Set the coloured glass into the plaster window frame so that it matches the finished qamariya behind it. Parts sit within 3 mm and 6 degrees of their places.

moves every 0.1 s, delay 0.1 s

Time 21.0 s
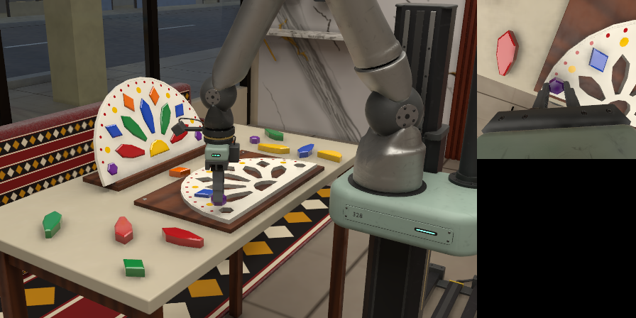C518 R492615530500600494501506600028e539480522

R506507503
R502504501
hold
hold
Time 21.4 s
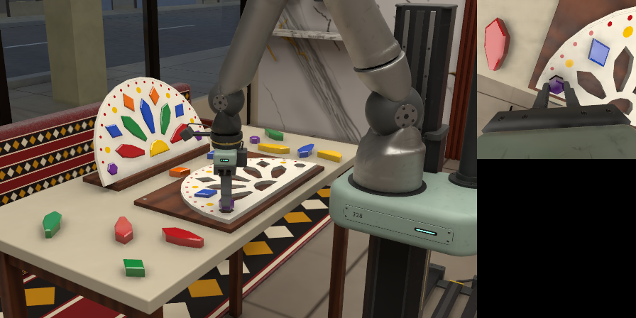C518 R494617530500600494501506600028e538481523

hold
R500501500
R500503500500499500500
R499506500
R499507500
R500508500
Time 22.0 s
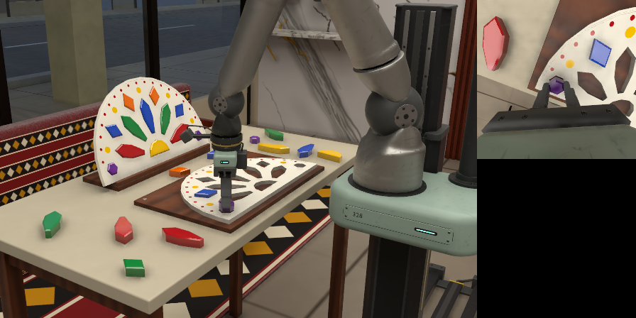C518 R493619530500600494500506600028e536482523

R501507500
R500504500
hold
hold
